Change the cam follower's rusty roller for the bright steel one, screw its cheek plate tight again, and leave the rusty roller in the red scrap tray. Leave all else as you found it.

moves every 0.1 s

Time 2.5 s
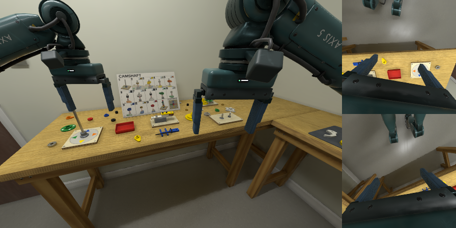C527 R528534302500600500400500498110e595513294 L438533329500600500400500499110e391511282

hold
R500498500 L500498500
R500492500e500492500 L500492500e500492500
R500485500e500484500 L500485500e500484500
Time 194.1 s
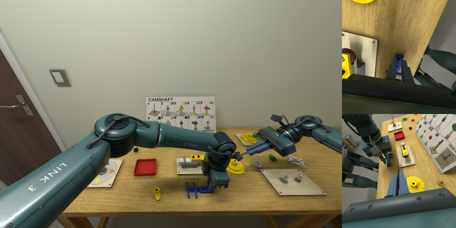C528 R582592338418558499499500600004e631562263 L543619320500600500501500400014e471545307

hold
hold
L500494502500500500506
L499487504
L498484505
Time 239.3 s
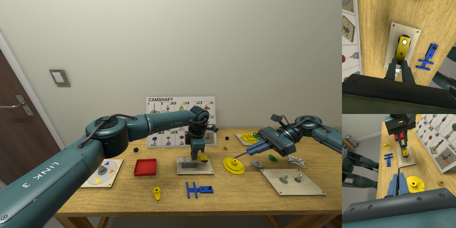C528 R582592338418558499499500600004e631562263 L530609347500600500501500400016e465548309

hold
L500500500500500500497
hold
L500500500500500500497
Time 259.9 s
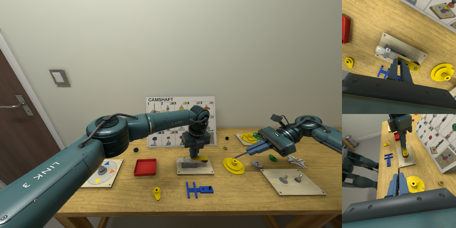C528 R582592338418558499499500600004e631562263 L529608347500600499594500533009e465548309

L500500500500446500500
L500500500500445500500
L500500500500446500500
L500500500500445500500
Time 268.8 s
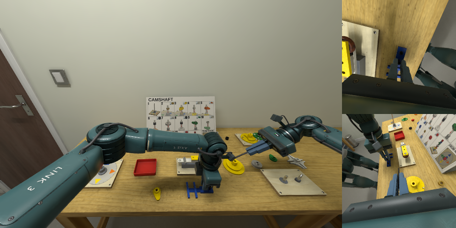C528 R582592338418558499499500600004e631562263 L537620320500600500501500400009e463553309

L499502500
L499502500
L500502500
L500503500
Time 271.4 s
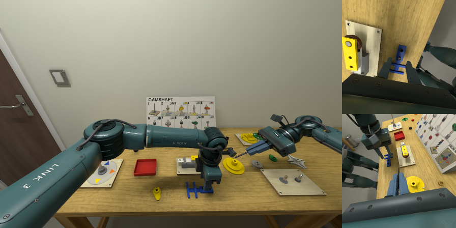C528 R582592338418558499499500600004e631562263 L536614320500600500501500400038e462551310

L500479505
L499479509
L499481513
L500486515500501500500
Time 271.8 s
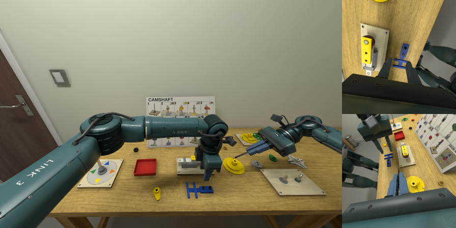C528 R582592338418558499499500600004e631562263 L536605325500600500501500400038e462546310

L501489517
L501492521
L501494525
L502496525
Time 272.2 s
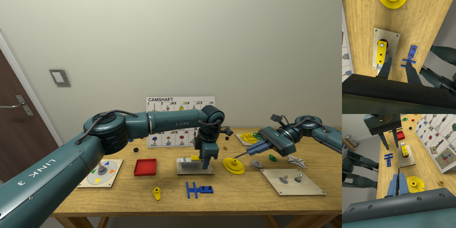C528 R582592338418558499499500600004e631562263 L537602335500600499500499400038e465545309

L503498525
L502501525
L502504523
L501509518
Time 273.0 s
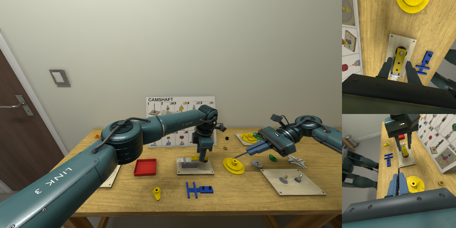C528 R582592338418558499499500600004e631562263 L537608347500600499500499400038e475549306

hold
hold
L501502500500500500495
L502504500
L501505499500500500495
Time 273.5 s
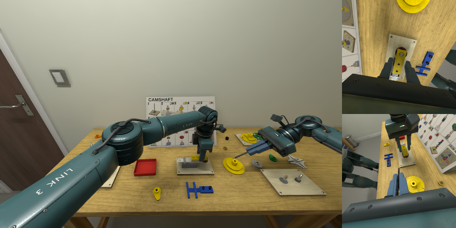C528 R582592338418558499499500600004e631562263 L538609347500600499500499400033e476550306

L500504499
L500503500
hold
hold
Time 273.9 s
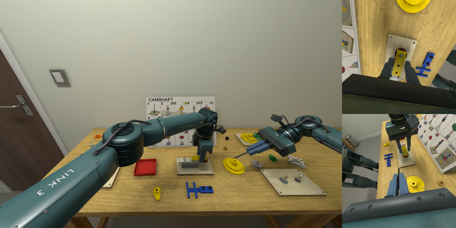C528 R582592338418558499499500600004e631562263 L538610347500600500500500400032e476551306

hold
L500500500500500500494
hold
hold
L500500500500500500494
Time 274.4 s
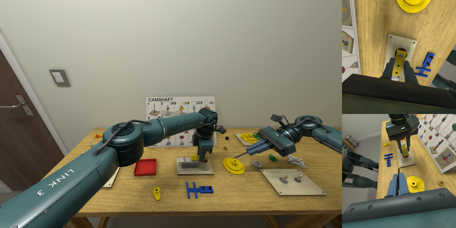C528 R582592338418558499499500600004e631562263 L538610347500600500500500400024e476551306

hold
L500500500500500500494
hold
L500500500500500500494
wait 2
L500499500
L500498500
L500497500
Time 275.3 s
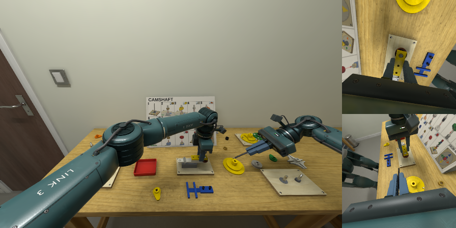C528 R582592338418558499499500600004e631562263 L538610347500600500500500400023e476550306

L500496500
L500495500
L500495500
L500496499
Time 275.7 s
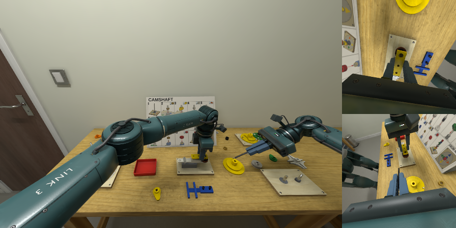C528 R582592338418558499499500600004e631562263 L538608347500600500500500400023e475549306

L500497499
L500498500
L500499500
hold
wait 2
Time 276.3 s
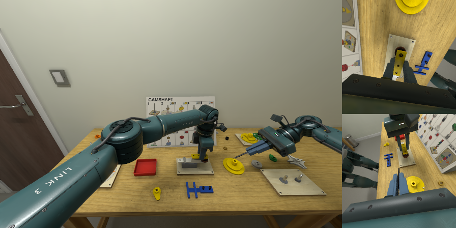C528 R582592338418558499499500600004e631562263 L538607347500600500500500400023e475549306

L498494496
L496489490
L494492487
L492497484
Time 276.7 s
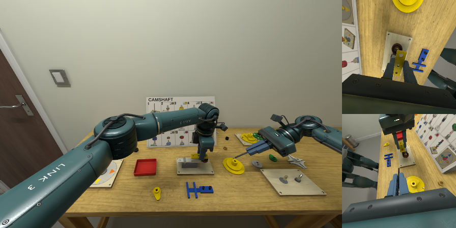C528 R582592338418557499499500600004e631562263 L537604343500600500500500400023e470547308

L488501482
L484503481
L484505478
L485507476
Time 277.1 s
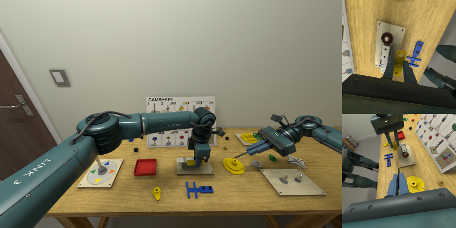C528 R582592338418557499499500600004e631562263 L530605335500600500500500400023e459546310

L487509476
L489511477
L492514479
L493517481
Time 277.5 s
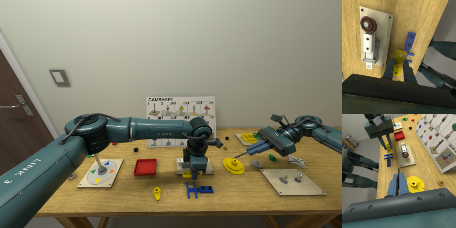C528 R582592338418557499499500600004e631562263 L525610325500600500500500400023e452548311

L496519485
L499519491
L500517495
L500514498
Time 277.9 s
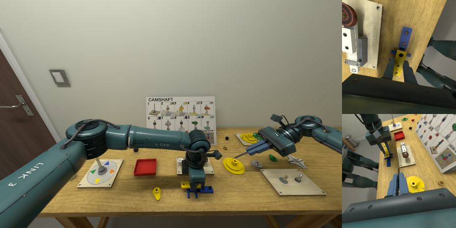C528 R582592338418558499499500600004e631562263 L524618320500600500500500400023e451552311

L500509499
hold
hold
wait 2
L499501500
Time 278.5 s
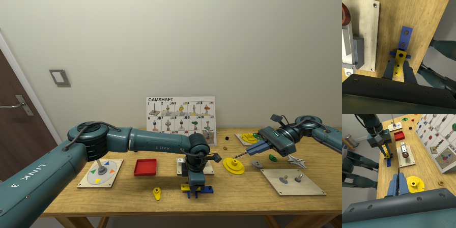C528 R582592338418558499499500600004e631562263 L524621320500600500500500400023e451553311

L499502500
L500503500
L501503500
L501503500
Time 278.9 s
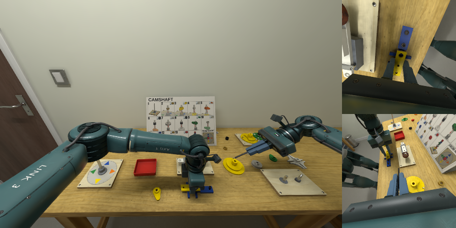C528 R582592338418558499499500600004e631562263 L524622320500600500500500400023e451554311

L500503500
L500503500
L500503500
L500502500
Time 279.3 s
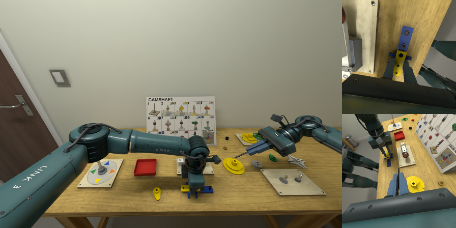C528 R582592338418558499499500600004e631562263 L524623320500600500500500400023e451555311

L500502500
L500500500
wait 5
L500500500500500500515
L500500500500499500513
hold
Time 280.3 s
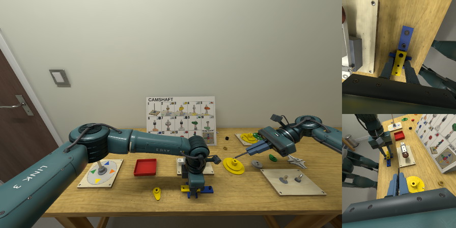C528 R582592338418558499499500600004e631562263 L524623320500600500501500400036e451555311

hold
hold
hold
L500493500
L500486499500500500512
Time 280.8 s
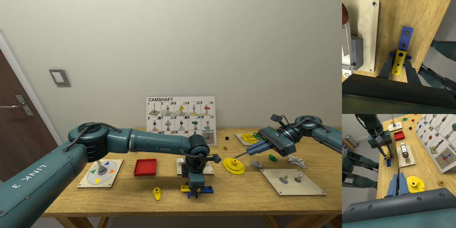C528 R582592338418558499499500600004e631562263 L524621320500600500501500400036e451554311

L500481500
L500479501
L502477505
L505475509
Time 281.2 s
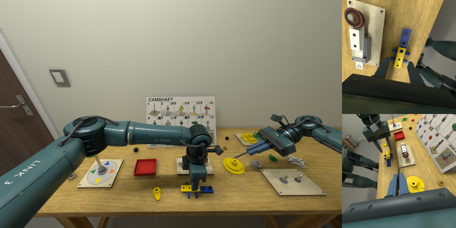C528 R582592338418558499499500600004e631562263 L525611321500600500501500400048e451549311

L507477512
L509481515
L512486517
L515490519
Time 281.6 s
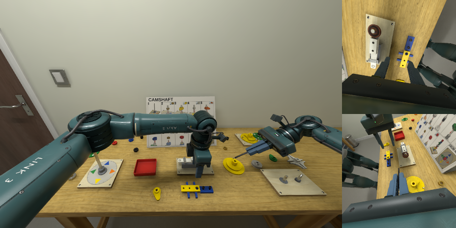C528 R582592338418558499499500600004e631562263 L530604328500600499501499400048e456545311

L518493520
L519494522
L518496522
L517498522
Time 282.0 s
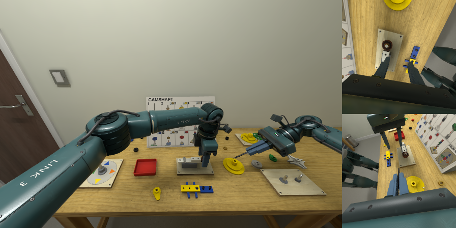C528 R582592338418558499499500600004e631562263 L538601338500600499501499400048e467545308

L516502524
L513505523
L509508517e524511490
L504507508e512510496
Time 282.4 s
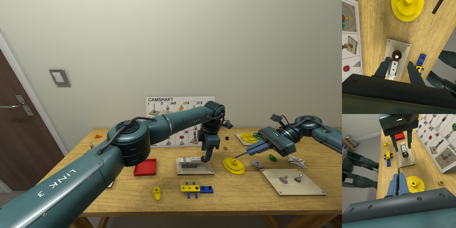C528 R582592338418558499499500600004e631562263 L543604346500600499501499400048e480548303

L500504502e502504500
Le500502500
hold
hold
R498500501 L499500501 B500500499
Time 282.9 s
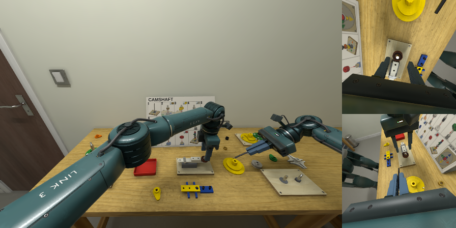C528 R582592338418558499499500600004e631562263 L543604346500600499501499400048e481549303

R495500503500499500500 L495500502500499500500 B500499496
R491500505500498500500 L490500502500498500500 B500498492
R487500506500498500500 L486500503500497500500 B500497488
R483500508500497500500 L482500504500497500500 B500496484
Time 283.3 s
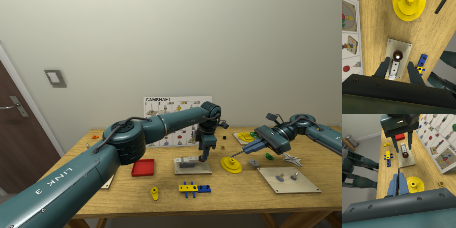C528 R576584339418558497496500600004e628556266 L537597346500600500504500400048e474542305

R480500509500496500500 L479500504500496500500 B500495482
R479500510500496500500 L478500504500496500500 B500495481
R478500510500496500500 L478500504500496500500 B500496480
R479500508500497500500 L478500503499496500500 B500496480
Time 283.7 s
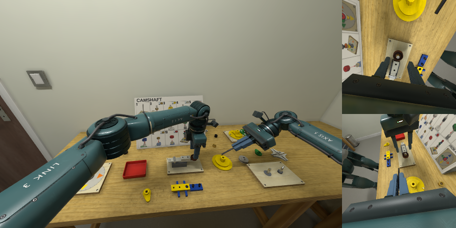C527 R565591347419558492491501600004e620565276 L525603352500600500509500400048e460548313

R481500507500497500500 L479500503499496500500 B500496482
R483500506500497500500 L483500502500497500500 B500496484
R486500506500497500500 L487500501500498500500 B500497488
R490500504 L490500501 B500498491
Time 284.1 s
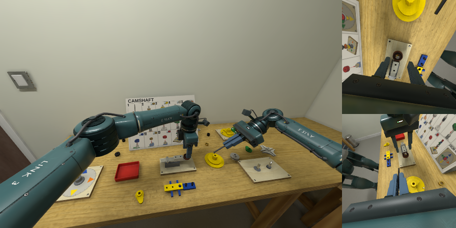C527 R558592348419558487485501599004e618568281 L518605351500600500515500401048e454549311

R495500501 L495500501500499500500
hold
hold
hold
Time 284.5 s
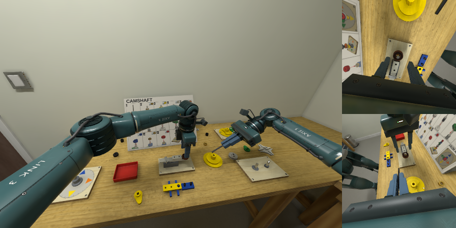C527 R557592348419558487484501599004e617568282 L516605351500600500516500401048e452549311

hold
R500500500 L501503501
L502507503
L503511503
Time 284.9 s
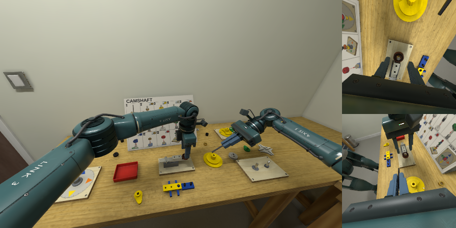C527 R557592348419558487485501599004e617568282 L517607352500600500516500401048e453550311

L503512502500501500500
L501512501
L500511500
L500510501
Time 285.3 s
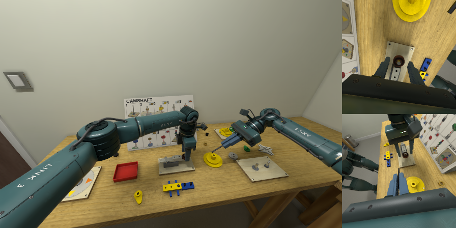C527 R557592348419558487485501599004e617568282 L517612352500600499515499401048e454553311

L501509501
hold
L500502500
hold
hold
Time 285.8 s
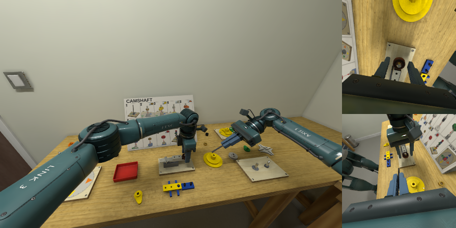C527 R557592348419558487485501599004e617568282 L518614352500600500515500401048e455554311

L500500500500500500494
hold
hold
L500500500500500500494
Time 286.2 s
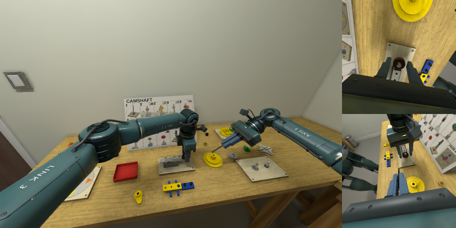C527 R557592348419558487485501599004e617568282 L518614352500600500515500401038e455554311

hold
L500500500500500500494
hold
L500500500500500500494
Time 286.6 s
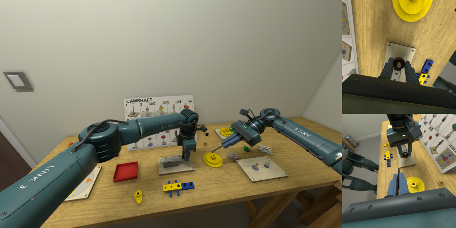C527 R557592348419558487485501599004e617568282 L518614352500600500515500401032e455554311

hold
L500500500500500500494
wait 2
L500498500
L500497500
L499495501
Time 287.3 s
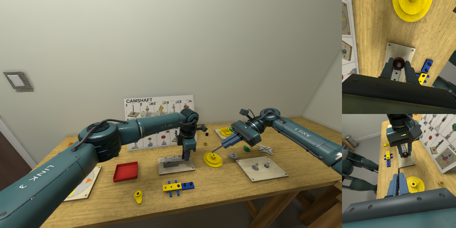C527 R557592348419558487485501599004e617568282 L518613352500600500515500401031e455554311

L498494501
L498494500
L499494500
L499494500
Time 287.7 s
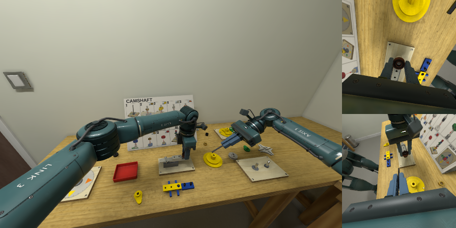C527 R557592348419558487485501599004e617568282 L517611352501600499515499401031e454553311

L499494500
L499494500
L501494500
L501495500
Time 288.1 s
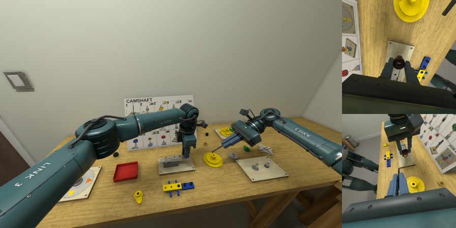C527 R557592348419558487485501599004e617568282 L517608352500600500515500401031e454551311

hold
hold
hold
L497492499500503500500
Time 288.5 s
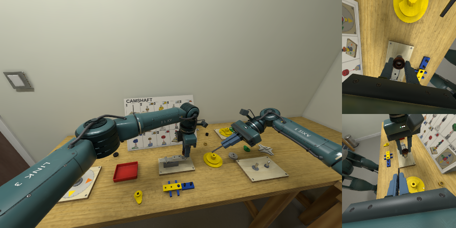C527 R557592348419558487485501599004e617568282 L517607352500600499514499401031e454551311

L494486497500507500500
L491487497500509500500
L488492498500510500500
L486494499499511500500
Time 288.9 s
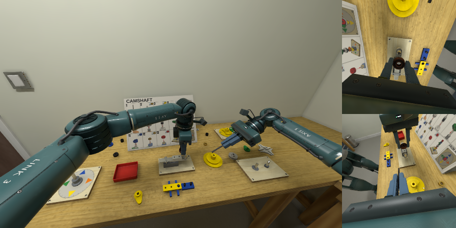C527 R557592348419558487485501599004e617568282 L513602351500600500500500400031e449548312

L483496499499512500500
L481497497500513500500
L478497496500513500500
L476497496500513501500
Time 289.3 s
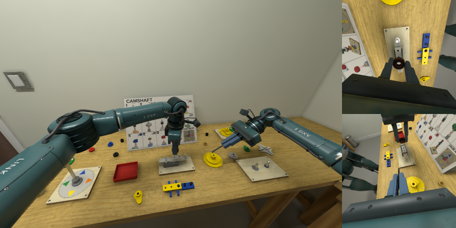C527 R557592348419558487485501599004e617568282 L504601350500600500480500402031e440547312

L475498496500514500500
L473498495500515500500
L473498494499515500500
L473499493499515500500
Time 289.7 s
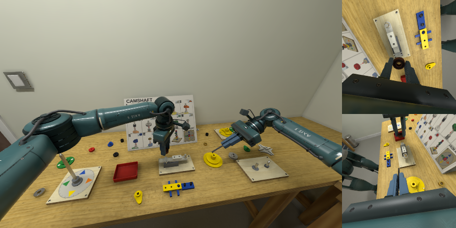C527 R557592348419558487485501599004e617568282 L492600347500600499458500409031e428547311

L472500492500516500500
L471500493500516500500
L472500495499516501500
L473502495499516501500
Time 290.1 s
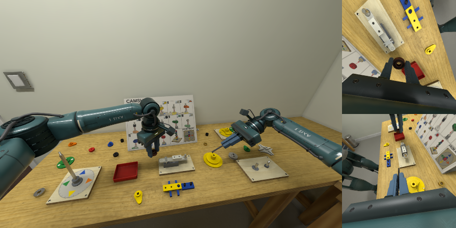C527 R557592348419558487485501599004e617568282 L480600345500600499437499422031e416547307

L473503494500516500500
L472503493500516500500
L472504493500515500500
L472507494500515500500
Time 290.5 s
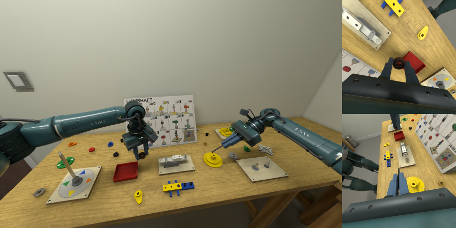C527 R557592348419558487485501599004e617568282 L467602342500600500420500440031e405548302

L474508496499515500500
L476509496499515500500
L478509497500515501500
L480510498500514501500
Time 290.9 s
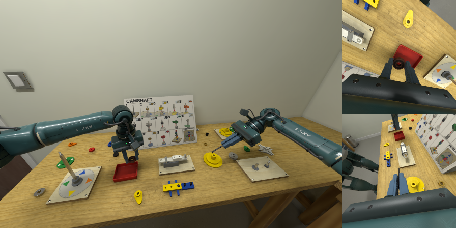C527 R557592348419558487485501599004e617568282 L457606340499600500408499460031e397550297

L482511498500513500500
L485512498500512500500
L489513498500510500500
L491519498500508500500
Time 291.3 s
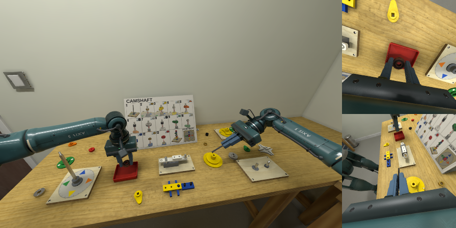C527 R557592348419558487485501599004e617568282 L451612339499600500403499476031e392553293

L492524498500507500500
L494525500500506500500
L496523501500505500500
L499513500
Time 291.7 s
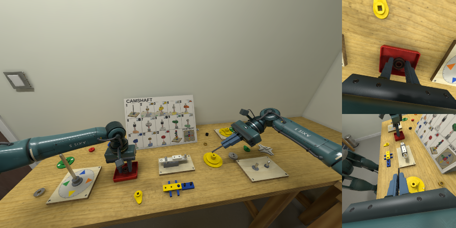C527 R557592348419558487485501599004e617568282 L449622339499600499401499485031e391557292

L500504500
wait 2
L500500500
L500501500
L501502500
L501503500
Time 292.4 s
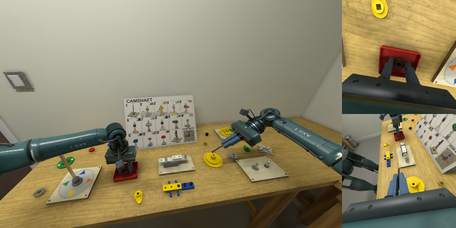C527 R557592348419558487485501599004e617568282 L449623339499600500401499485031e391558292

L500504500
L500504500
L500503500
L500503500
